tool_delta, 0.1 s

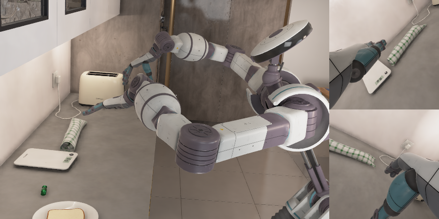R -98 482 2078, 0 100 1, -97 0 24, 119, tips 22 -14 152, 30 130 154, 5 130 155. L -175 561 1598, -15 98 9, 87 18 -45, 33, tips 72 -128 92, 37 -177 119, 6 -186 131. Camera 726, 2 28 96, 100 -7 0

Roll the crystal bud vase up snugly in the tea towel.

done
